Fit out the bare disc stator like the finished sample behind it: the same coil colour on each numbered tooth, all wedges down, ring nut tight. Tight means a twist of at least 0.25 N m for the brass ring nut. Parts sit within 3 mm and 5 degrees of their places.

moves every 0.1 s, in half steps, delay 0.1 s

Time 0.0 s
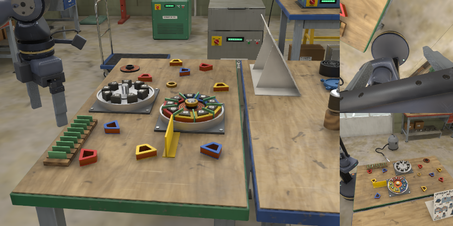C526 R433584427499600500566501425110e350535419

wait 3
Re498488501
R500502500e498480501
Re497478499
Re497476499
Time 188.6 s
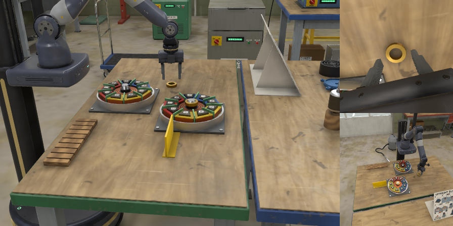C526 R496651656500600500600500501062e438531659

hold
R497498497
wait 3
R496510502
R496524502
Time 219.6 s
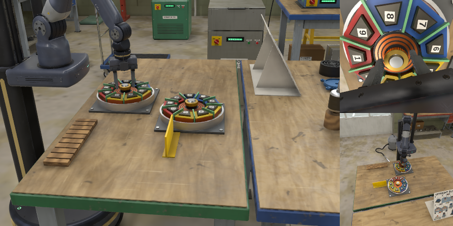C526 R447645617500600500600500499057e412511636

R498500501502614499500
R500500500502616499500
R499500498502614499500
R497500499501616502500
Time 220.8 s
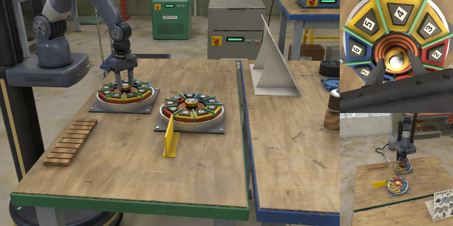C526 R447645616500600499413499450049e412511636

R497500503501612497500
R499500503501592497500
R500500504501564497500
R500500504501534497500
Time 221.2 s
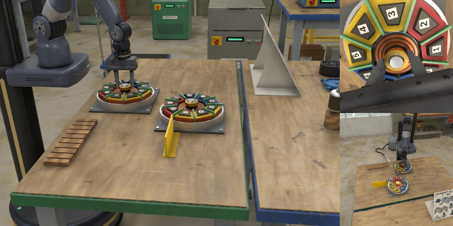C526 R447645616499600500402500522049e412512636

R500500504501512497500
hold
hold
R500500504501544497500
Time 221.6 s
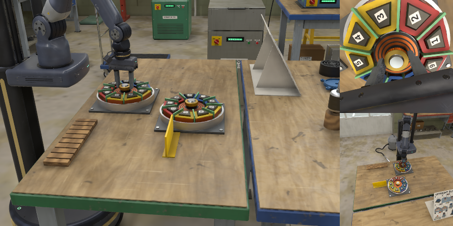C526 R447645616500600500405500532049e412512635

R500500504501580497500
R500500504499560498500
hold
R499500503502504499500
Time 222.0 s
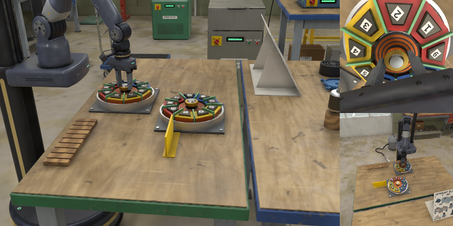C526 R447645617500600499425500566049e412511636

hold
hold
R499500503500546500500
R499500503502582499500
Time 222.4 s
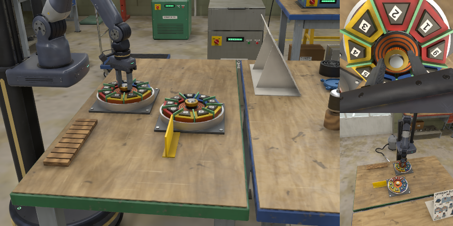C526 R447645617500600500428500569049e412511636

R499498503502560499500
R498498501500524500500
hold
R498498501500500500500
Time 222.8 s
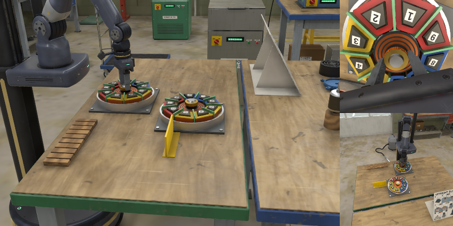C526 R447645617500600500457500590048e412511636

hold
R498498501500504500500
R498498501500534500500
R498500501500568500500
R498500501500584500500
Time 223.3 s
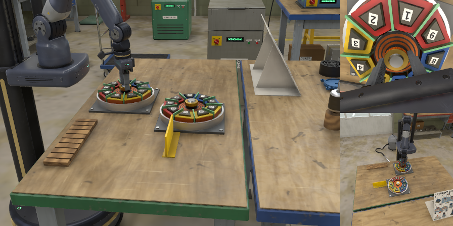C526 R447645617500600500473500596049e412512636

R498498501502584499500
R499498503499554498500
hold
hold
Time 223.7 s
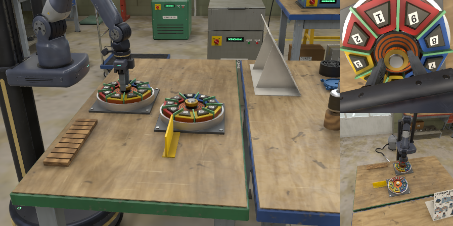C526 R447645617500600500518500598048e412511636

R498498501500504500500
R498498501500504500514
hold
R498496501
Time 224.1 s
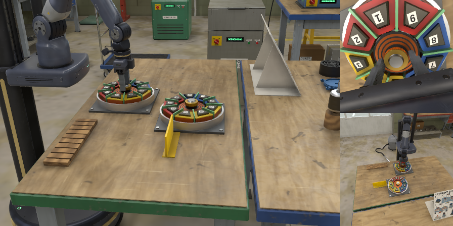C526 R447645617500600500520500598061e412511636

R498492501
R498488501
R500480500
R502468499
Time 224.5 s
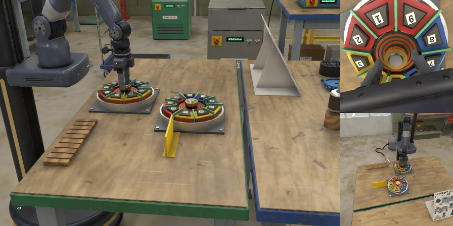C526 R447642617500600500520500598062e410510637

R510448494
R523430486
R538410478
R548400474
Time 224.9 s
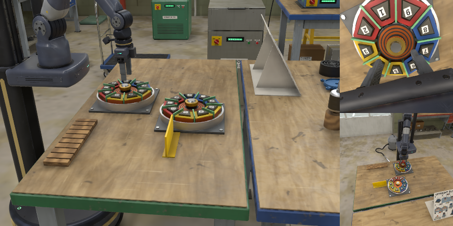C526 R452627614500600500520500598062e403505640

R548408474
R545420477
R534440482
R521460487
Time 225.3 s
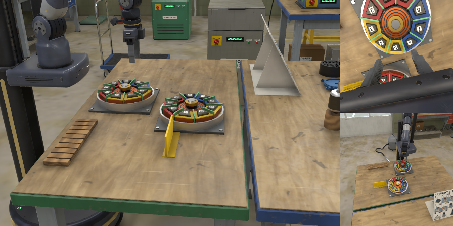C526 R462610610500600500520500598062e400503642

R510480494
hold
hold
hold
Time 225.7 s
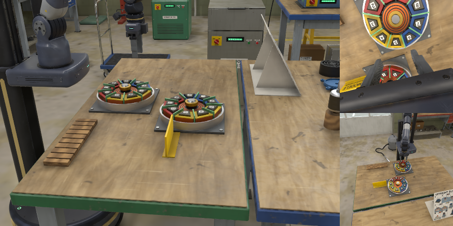C526 R463607609500600500520500598062e400503642

hold
hold
hold
hold
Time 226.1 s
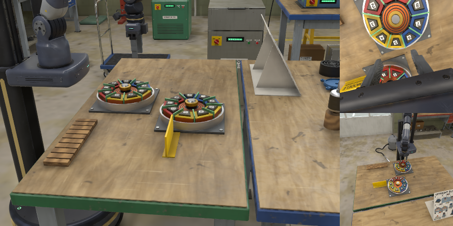C526 R463607609500600500520500598062e400503642

hold
hold
hold
hold
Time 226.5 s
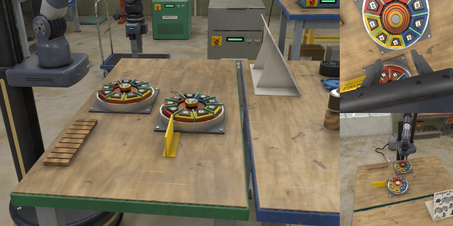C526 R463607609500600500520500598062e400503642

done
